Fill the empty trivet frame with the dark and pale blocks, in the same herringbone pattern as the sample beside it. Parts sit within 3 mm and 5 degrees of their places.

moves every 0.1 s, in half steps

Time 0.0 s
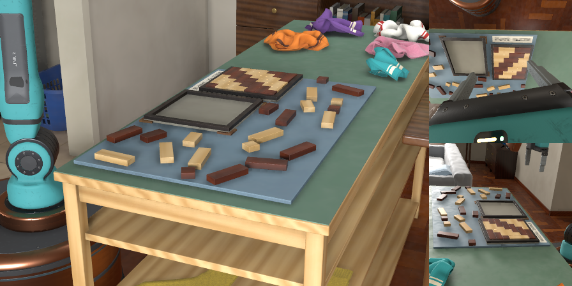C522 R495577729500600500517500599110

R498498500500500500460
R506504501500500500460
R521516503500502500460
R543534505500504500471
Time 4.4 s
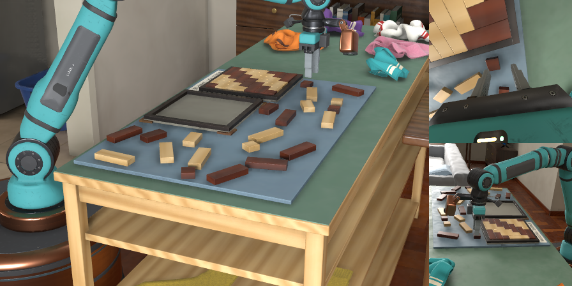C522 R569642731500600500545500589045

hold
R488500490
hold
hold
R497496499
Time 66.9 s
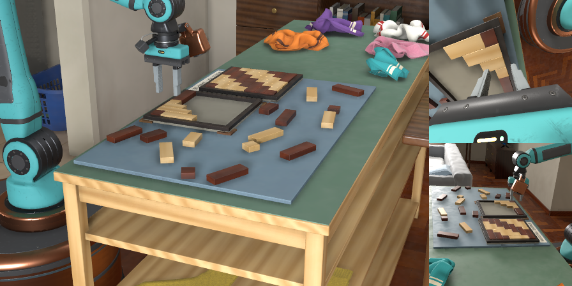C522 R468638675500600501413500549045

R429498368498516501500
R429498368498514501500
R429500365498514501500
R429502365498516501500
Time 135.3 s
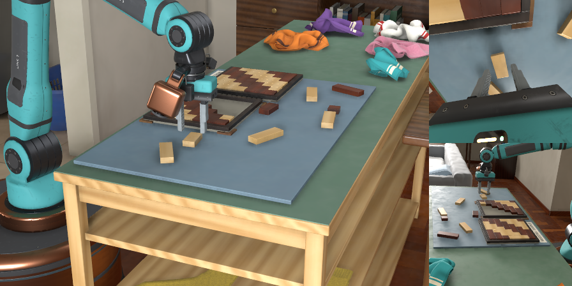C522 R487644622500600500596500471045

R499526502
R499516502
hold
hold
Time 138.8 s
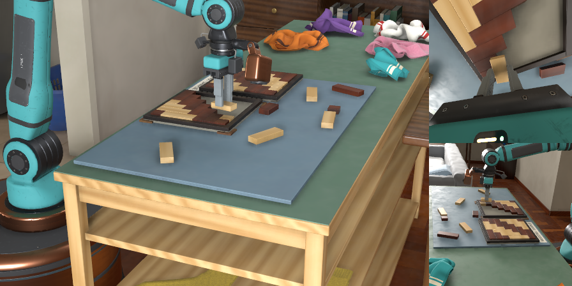C522 R506639657500600500554501584029

R511514524502466499500
R506512515500478500500
hold
hold
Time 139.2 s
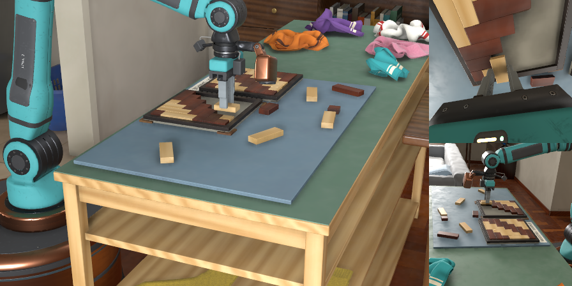C522 R508641660500600500540500591029

hold
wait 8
R498504501
R498510501
R498514501
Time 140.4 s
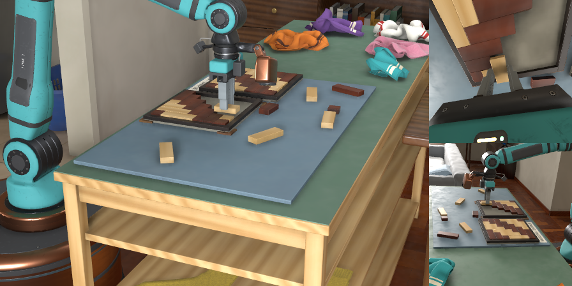C522 R508642660500600500540500592029

R498512501
R493506499
R488502497
hold
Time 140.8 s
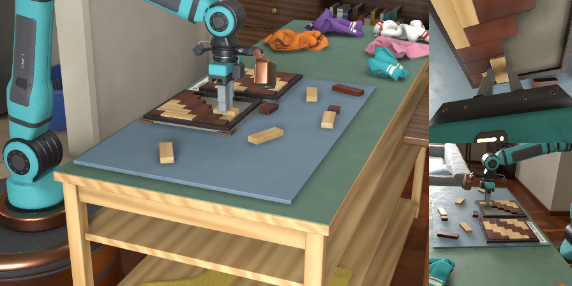C522 R507644659500600500540500592029

hold
hold
R498498501502500504500
R500500500503500507500
R500502500504500514500
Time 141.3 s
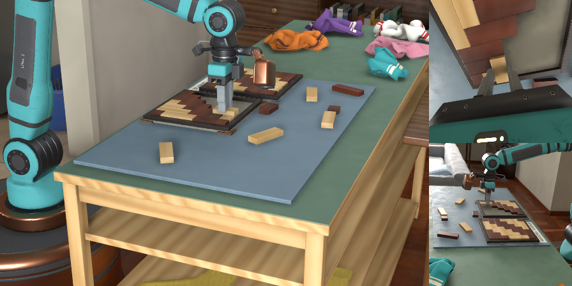C522 R507643659500600501540499592029

R500502500504500515500
R500502500
R500500500
R500502500499500498500
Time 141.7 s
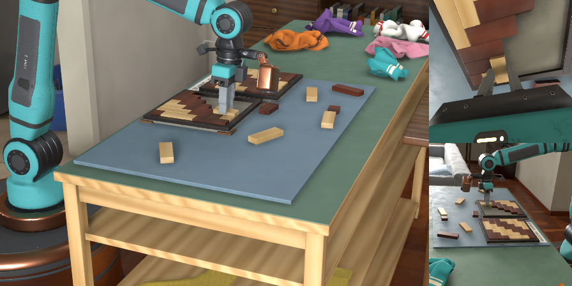C522 R507644659493600503540500592029

R498504501496500491500
R498504501495500487500
R496504502495500487500
hold
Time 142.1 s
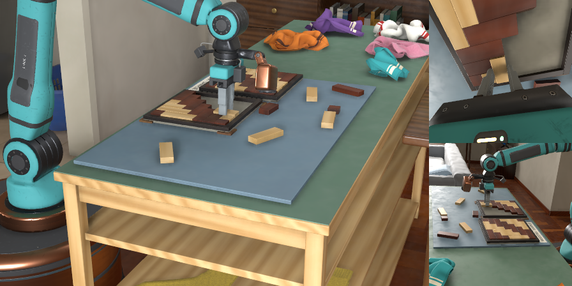C522 R507645659498600501540500592029

hold
hold
hold
R498498501499500498516
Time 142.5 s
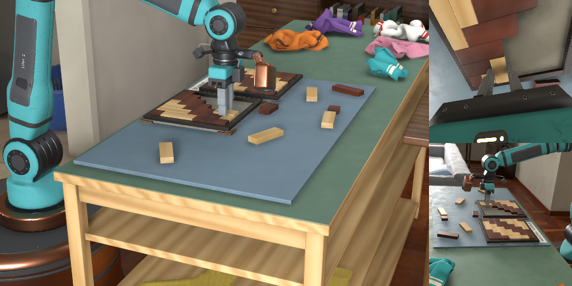C522 R507645659500600501540500592029

hold
hold
hold
R500496500
R500486500
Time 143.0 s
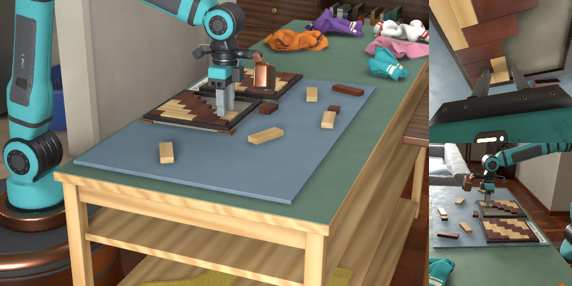C522 R507645659500600500540500592045

R497474499
R491464489498508501500
R482462475498518501500
R471466454500530500500
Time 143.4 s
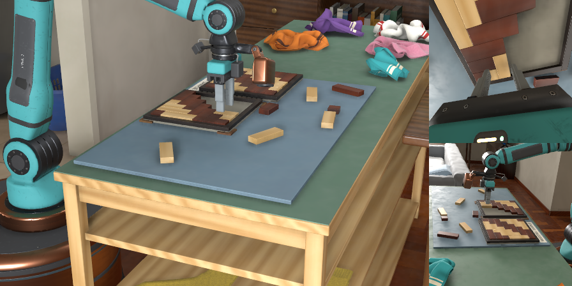C522 R506641658500600500543500590045

R461474437500538500500
R449482421500544500500
R444490410500546500500
R440494405500548500500
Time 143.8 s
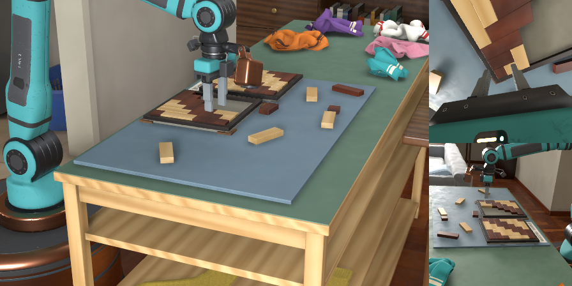C522 R499638647500600500562500579045

R438498401500548500500
R438498400499548501500
R438498400499548501500
R438498400499546502500
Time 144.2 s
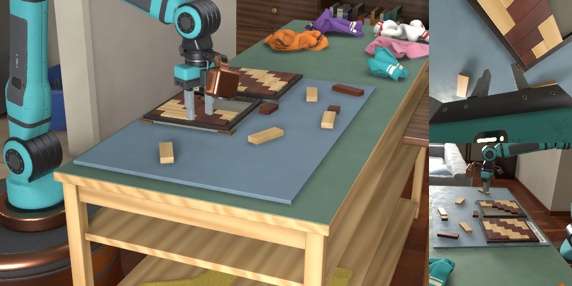C522 R490638631500600501580499560045

R439498402499546502500
R437500402497546501500
R438502403497548501500
R443508410497548501500
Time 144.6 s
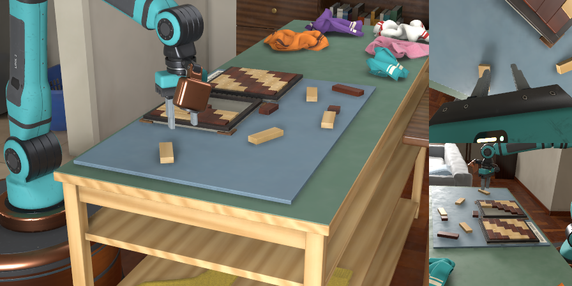C522 R481638615500600500593499537045

R450514421499546502500
R461520439499540502500
R472522456500532502500
R483516474498520500500
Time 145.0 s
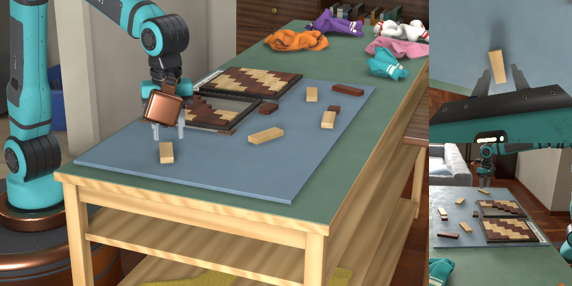C522 R474641604500600501599500515045

hold
hold
hold
hold
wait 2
